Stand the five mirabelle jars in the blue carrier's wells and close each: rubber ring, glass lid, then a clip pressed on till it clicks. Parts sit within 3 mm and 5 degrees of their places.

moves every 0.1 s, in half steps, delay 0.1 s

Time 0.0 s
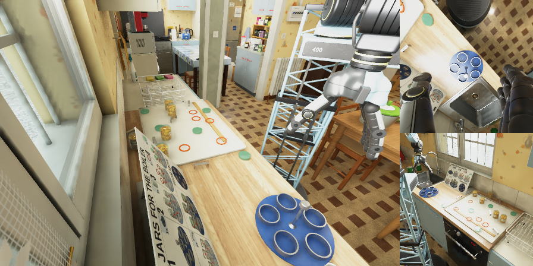C535 R591571344500600500590500457153t500408676i530590678m500590678r470590678e632403391

hold
R491502504t500503500i500497500m500497500r500497500
R476506511t500507500i500493500m500493500r500493500
R458514519t500510500i500490500m500490500r500490500
R439518526t500510499i500490499m500490499r500490499
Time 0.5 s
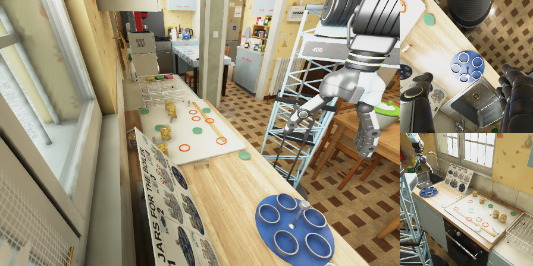C535 R588572345500600500590500457149t500413677i530585679m500585679r470585679e630404391

R419524535t500509499i500490499m500490499r500490499
R401530543t500508500i500490500m500490500r500490500e424522502
R390534548t500507500i500490500m500490500r500489500e418528503
R386534550t500507500i500489500m500489500r500489500e414530509
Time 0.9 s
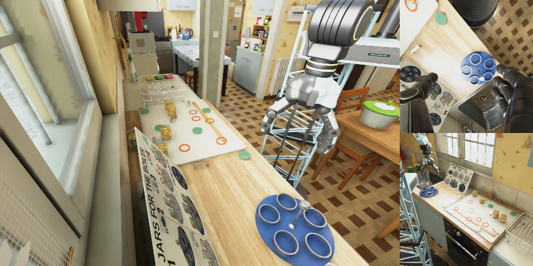C535 R570578354500600500590500457125t500424676i530572678m500572678r470572678e617407391

R388534549t500507500i500488500m500488500r500489500e412534514
R388534549t500507499i500488500m500488500r500489500e413536516
R388536549t500508499i500489500m500489500r500489500e415538517
R388536549t500509499i500489500m500489500r500488500e417540520
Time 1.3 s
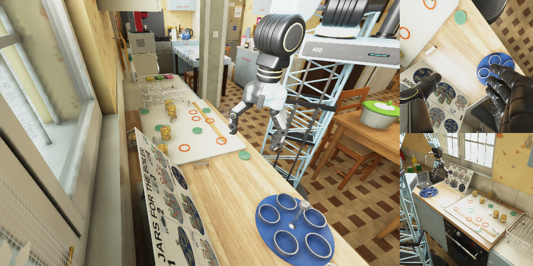C535 R546585365501600500590500457103t500432676i530558678m500558678r470558678e599415394

R390536548t500509500i500495500m500495500r500495500e419542524
R390536548t500510500i500495500m500495500r500495500e421544525
R390536548t500511500i500497500m500497500r500497500e423548524
R388536549t500499500i500499500m500499500r500499500e425552528
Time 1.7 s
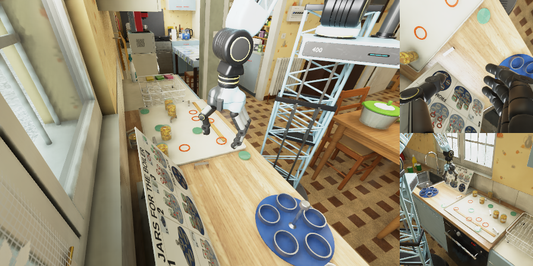C535 R522593376501600500590499457085t500442676i530550678m500550678r470550678e581424399

R387538547t500506500i500494500m500494500r500494500e427554529
R390538548t500502500i500499500m500499500r500499500e428560531
R390538548t500505500e432562534
R390540548t500502500i500501500m500501500r500501500e434566534
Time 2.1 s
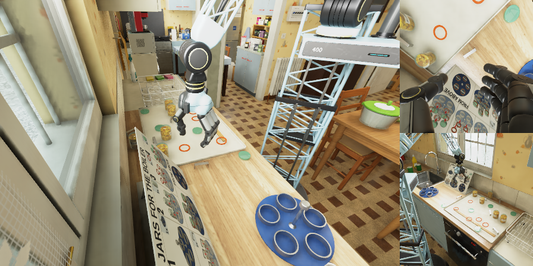C535 R498601386501600500590499457077t500446676i530546678m500546678r470546678e565436405

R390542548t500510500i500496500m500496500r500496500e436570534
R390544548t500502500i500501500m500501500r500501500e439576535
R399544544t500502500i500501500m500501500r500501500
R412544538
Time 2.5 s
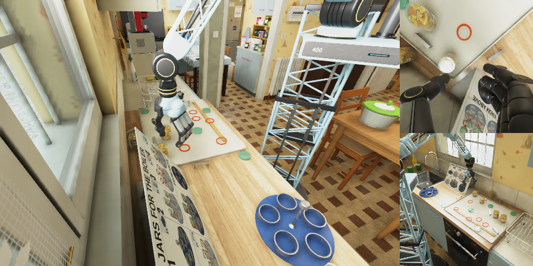C535 R475611397501600500590499457072t500451676i530546678m500546678r470546678e551452413

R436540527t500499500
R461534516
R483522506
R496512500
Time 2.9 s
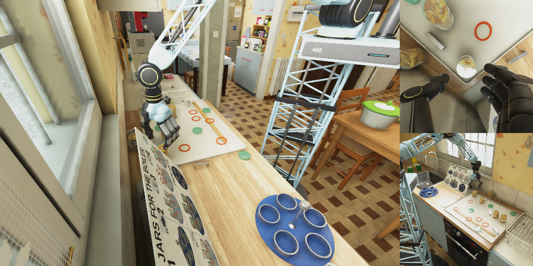C535 R462619402501600500590499457073t500451676i530547678m500547678r470547678e543466419

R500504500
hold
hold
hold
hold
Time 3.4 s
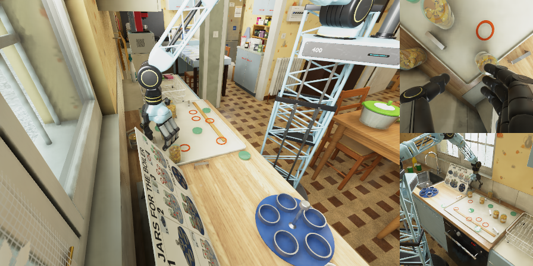C535 R462620403500600500590500457074t500451676i530547678m500547678r470547678e542467419

R504488500
R513478499
R534472498
R554478497500502500500
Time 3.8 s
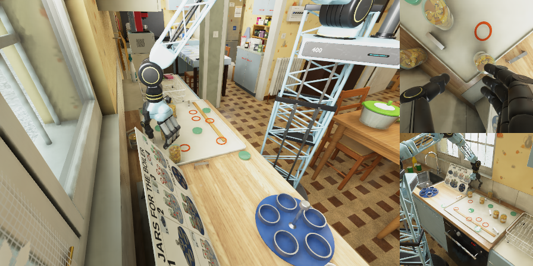C535 R464617402500600500590500456074t500450676i530547678m500547678r470547678e543465419

R564494495500504500500e524460480
R564512495502506499500
R542526496
R517528499
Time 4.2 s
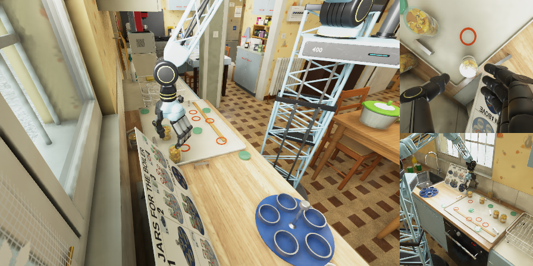C535 R477617401500600500589500454074t500450676i530547678m500547678r470547678e548456415

R503520501
R499510503
R500502500
hold
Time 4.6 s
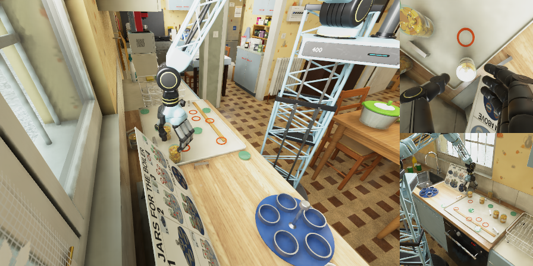C535 R478621401500600500589500454074t500450676i530547678m500547678r470547678e547459415

hold
hold
R502514499
R501530497
R499542498
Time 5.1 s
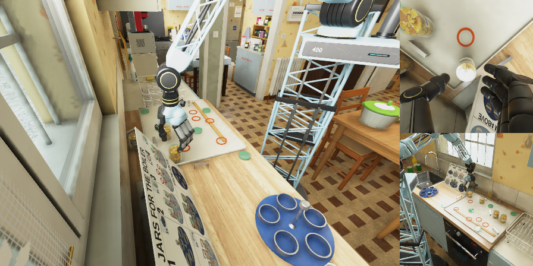C535 R478622401500600500589500454074t500450676i530547678m500547678r470547678e547460414

R500544500
R500536500
R502524499
R500512500
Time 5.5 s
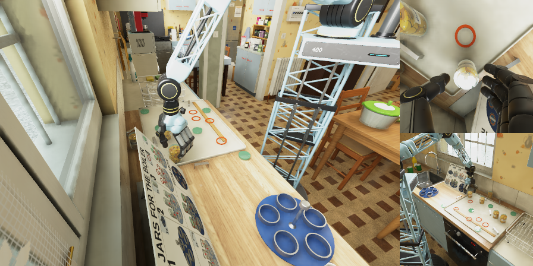C535 R478630401500600501589500454074t500450676i530547678m500547678r470547678e544467414

hold
hold
Rt500502500i500498500m500498500r500498500
Rt500505500i500495500m500495500r500495500
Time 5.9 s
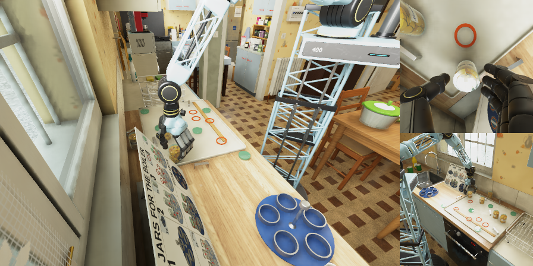C535 R478632401500600500589500454074t500450676i530547678m500547678r470547678e544468414

Rt500509500i500491500m500491500r500491500
Rt500511500i500489500m500489500r500489500
Rt500503500i500499500m500499500r500499500
Rt500505500i500498500m500498500r500498500
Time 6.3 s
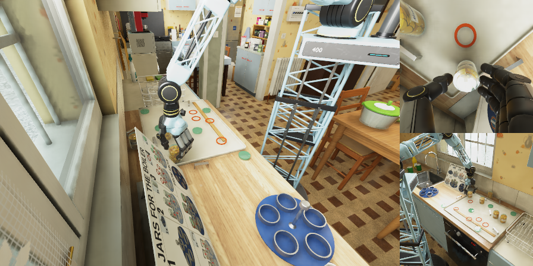C535 R478632401500600500589500454057t500459676i530538678m500538678r470538678e544468414

Rt500508498i500497499m500496499r500497499
Rt500515497i500491499m500491499r500491499
Rt500514497
Rt500513497i500493499m500489498r500493499
R502498499t500513497i500495499m500486497r500495499
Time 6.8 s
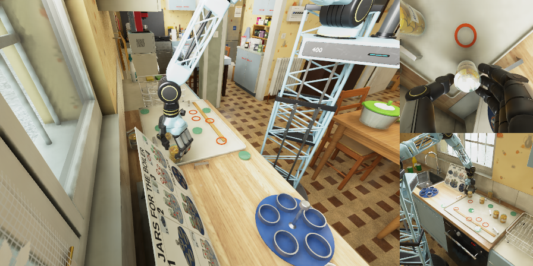C535 R478632401500600500589500454053t500464675i530532677m500540678r470532677e544468414

R502492499i500496499m500484497r500496499
R502482499
R500466500
R500460500
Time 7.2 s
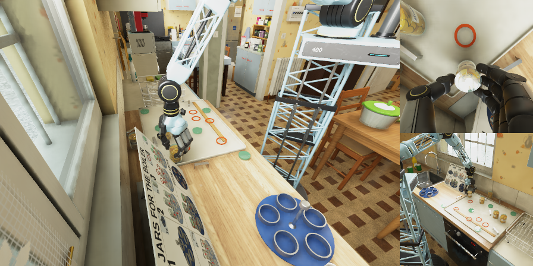C535 R478630401500600500589500454052t500465675i530529677m500540678r470527676e544466415

R500470500e508478498
Rt500511498i500498500e505492496
hold
hold
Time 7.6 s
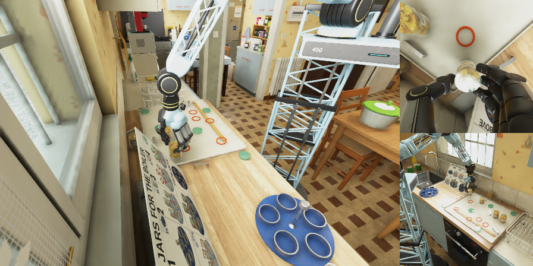C535 R478625401500600500589500454052t500465675i530529677m500540678r470527676e546462414

R516482492t500510498i500499500m500485498r500501501
R536466482t500509498m500487498
R567464465m500488498
R593472453t500508498r500501500e546448461
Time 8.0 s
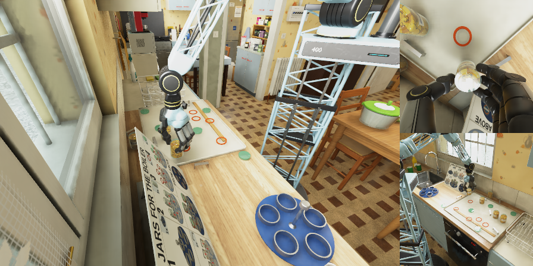C535 R481622399500600500589500454052t500465676i530529677m500540679r470528677e548458413

R604480444499500498500t500507499i500499500e553454452
R606484443i500501500r500501500
R607488445m500487498
R607490445501502497500
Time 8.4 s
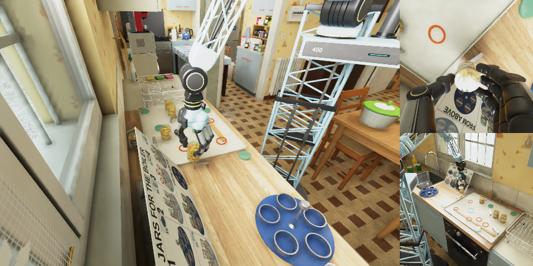C535 R502617387500600500589500454053t500464676i530529677m500540679r470529677e558448404

R607492445t500506498r500501500
R606492443m500489498e558476454
R607494445499500498500e558480454
R607494445t500508498i500499500m500488497e559482455
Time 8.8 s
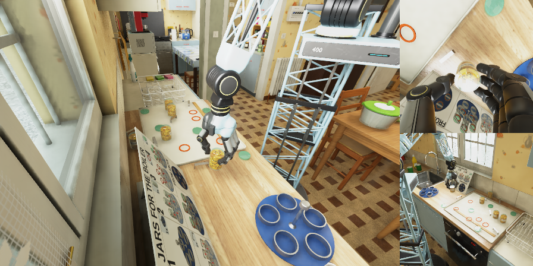C535 R524616375501600500588499453053t500464676i530530677m500540679r470529677e570441395

R607496445500500496500t500509498i500498500m500487497r500499500e559486455
R608498442t500510498
R606500443m500486498r500498500
R607502445i500498500m500486497
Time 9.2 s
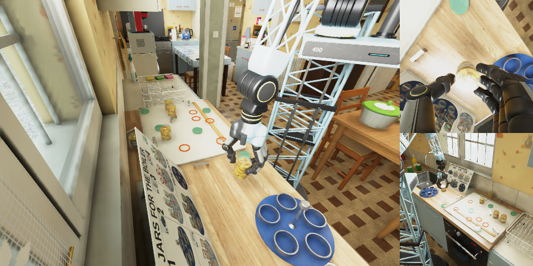C535 R547615362502600499588498453052t500464676i530529677m500539679r470529677e583438385

R605504445499500498500
R604506444t500509498i500499499m500488497e570502457
R594510450t500508499m500489498r500501500
R582514458t500507499i500501500
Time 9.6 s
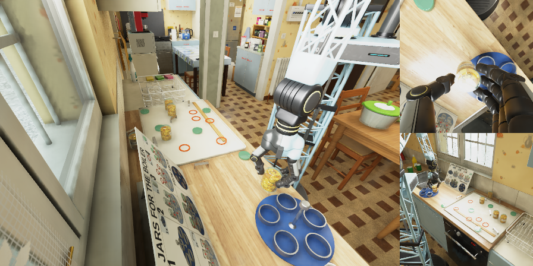C535 R569617350503600499588497453052t500464676i530529677m500539679r470528677e597437375

R553518471m500488498
R528522485r500501500
R511516495t500506499
R504506498
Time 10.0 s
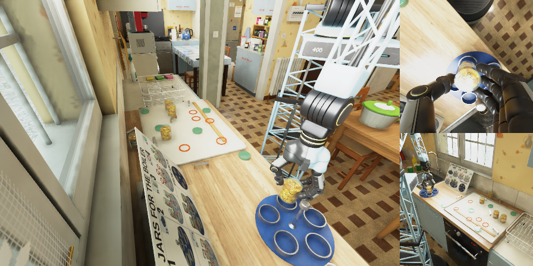C535 R582621343503600499588497453053t500464676i530530677m500540679r470529677e605441369

hold
R500498500
hold
R498498501500502500500
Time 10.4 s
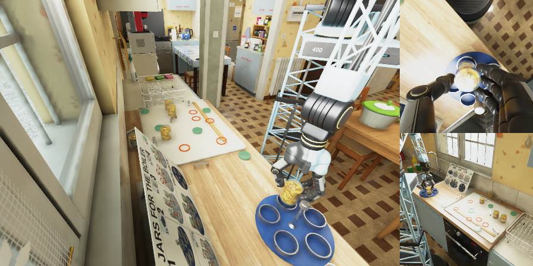C535 R583622343503600499588497453053t500463676i530530677m500539679r470529677e605442369

hold
R501500502
R503510503
R504520505
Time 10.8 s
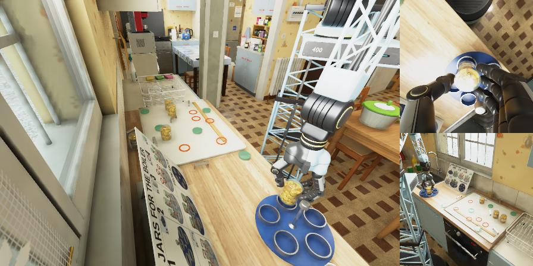C535 R583622343503600499588497452053t500463676i530530677m500539679r470529677e605442369

R502526504
R499526503
R500524500
R500520500
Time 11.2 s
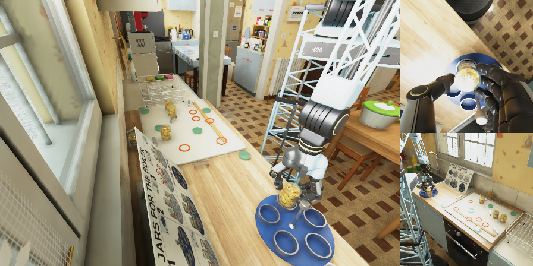C535 R583627344503600499588497452053t500463676i530530677m500539679r470529677e602446367

R501516502
R500512500t500505499m500491498
R500504500t500502500m500497500
R500500500t500499500m500501500
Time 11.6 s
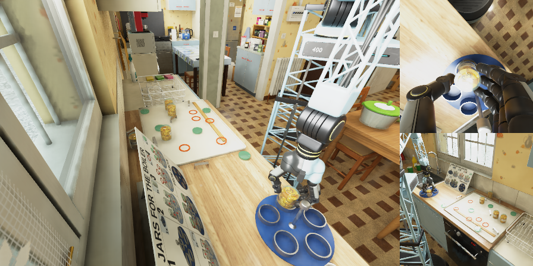C535 R583631343503600499588497452053t500464676i530530677m500539679r470529677e601449366

Ri500501500r500501500
Rt500499500i500502500m500501500r500502500
Rt500499500
Rt500496500i500504500m500503500r500504500
Rt500492499i500509500m500506499r500509500
Rt500490500i500512501m500508500r500513501
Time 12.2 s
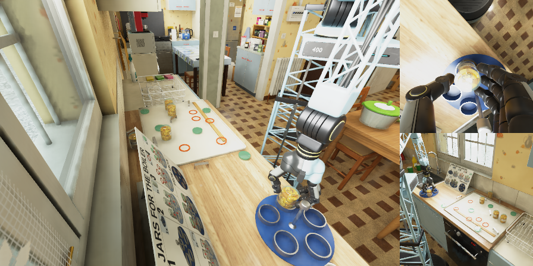C535 R583631343503600499588497452057t500461676i530532677m500542679r470531677e601450366

Rt500493500i500510501m500505500
Rt500497500m500501500
R501498502i500503500r500503500
R501486502m500498499
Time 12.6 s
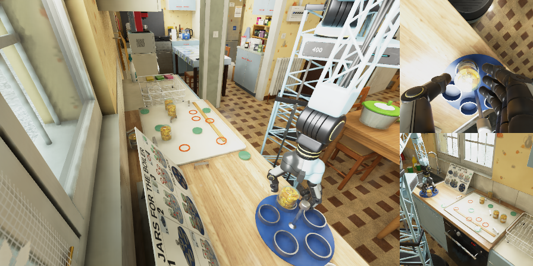C535 R583631343503600499588497452072t500453676i530543678m500548679r470543678e601450366

R500470500m500497500
R493450503m500498500
R481438511t500499500i500501500m500499500r500501500e516448521
R448442526498502501500t500497500i500503500m500502500r500503500
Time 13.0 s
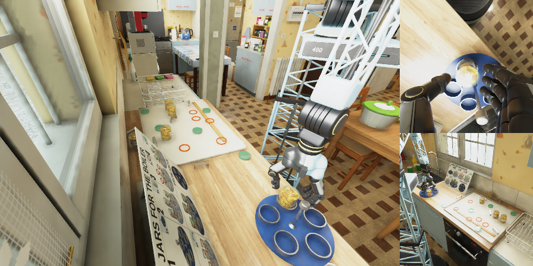C535 R583625344503600499588497452070t500453676i530545678m500546678r470545678e602444368

R416458543498504501500
R391474555498506501500
R385482557497508503500
R390488557497508503500
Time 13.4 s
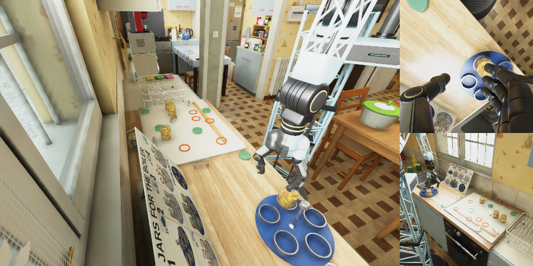C535 R567615352502600497586497450073t500451676i530547678m500547678r470547678e594436378

R390490557495508504500e429498557
R388492558495510504500e430500559
R388494558495512504500e431504560
R387496556495512504500e434508561
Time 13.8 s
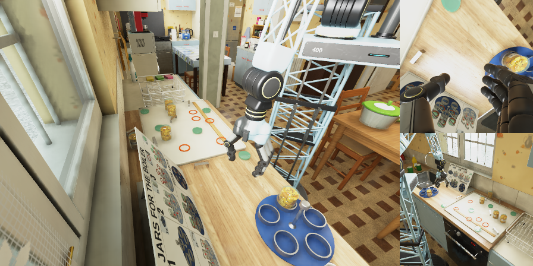C535 R543613365499600495583498444074t500451676i530547678m500547678r470547678e579435391

R390498557494512505500e437510560
R388498558494512505500e440512561
R388498558494512507500
R387500556494512507500
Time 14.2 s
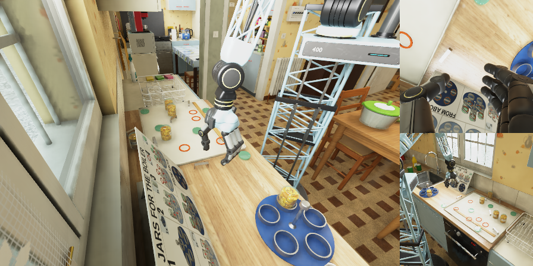C535 R519613377495599491578498437074t500451676i530547678m500547678r470547678e565437404

R389500555494512507500
R390502557494512507500
R390502557494512507500e455528551
R387502556496512506500
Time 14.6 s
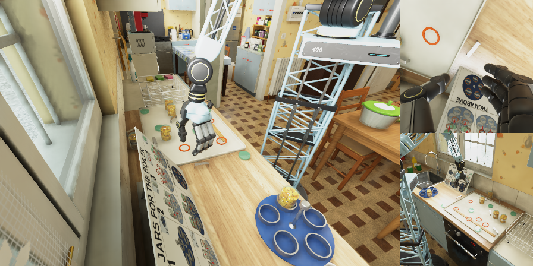C535 R495613390490599488572499431074t500451676i530547678m500547678r470547678e554442417

R387502556496512506500
R389504555496512506500
R389506560496510506500
R388506558496510506500e463548543
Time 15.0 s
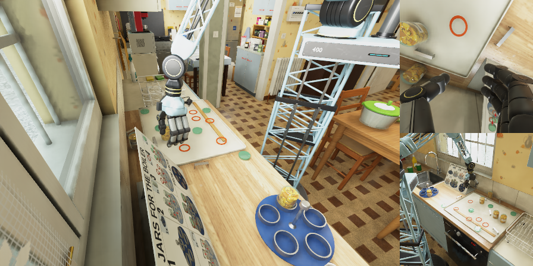C535 R470613402486598487566499425074t500450676i530547678m500547678r470547678e545450426

R387506556496510506500e466554540
R389510555496508506500e466562540
R389512555496506506500e466570540
R398514551498506505500
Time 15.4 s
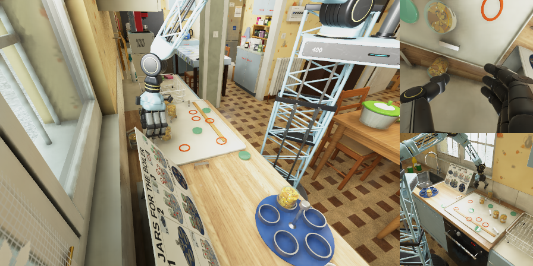C535 R446615415482597485561499421074t500450676i530547678m500547678r470547678e538462435

R411518545
R437522531
R461524520
R482518508
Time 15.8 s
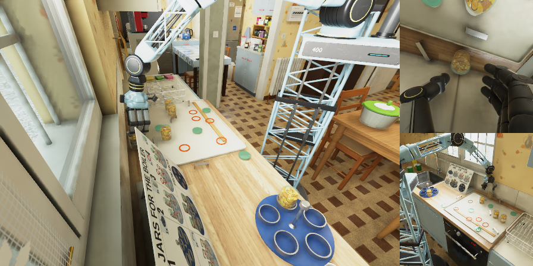C535 R428619425480597485559500419074t500450676i530547678m500547678r470547678e532478442

R494508501
R499500498
R502500499
hold
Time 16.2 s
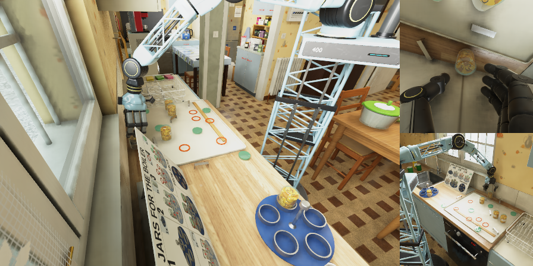C535 R425621426479597485559500419074t500450676i530547678m500547678r470547678e531483443

hold
R503516505
R505534511
R505546511
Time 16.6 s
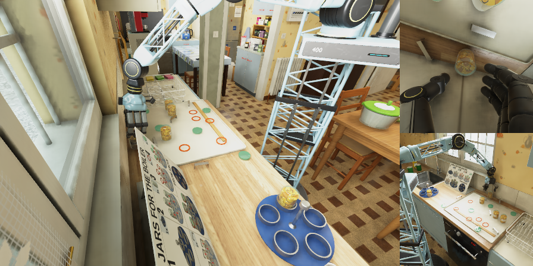C535 R425622426479597485559500419074t500450676i530547678m500547678r470547678e531483443

R502546504
R502538499
R501526497
R500510500
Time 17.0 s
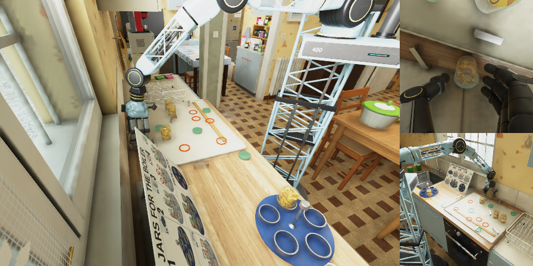C535 R426632428479597485559500419074t500450676i530547678m500547678r470547678e530491445

hold
hold
Rt500502500i500498500m500498500r500498500
Rt500505500i500495500m500495500r500495500
R500500500t500509500i500491500m500491500r500491500
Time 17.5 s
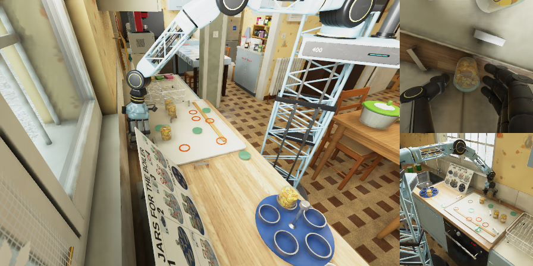C535 R426633428479597485559500419073t500451676i530547678m500547678r470547678e530492445

Rt500511500i500489500m500489500r500489500
Rt500503500i500499500m500499500r500499500
Rt500505499i500498499m500498499r500498499
Rt500508498i500497499m500496499r500497499
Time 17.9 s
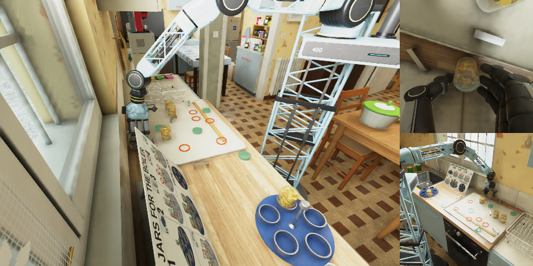C535 R426633428479597485559500419057t500459676i530539678m500539678r470539678e530492445

Rt500516497i500491499m500490499r500491499
Rt500514497i500492499m500491499
R502490499t500513497i500493499m500488498r500493499
R502482499t500512497i500495499m500485497r500495499
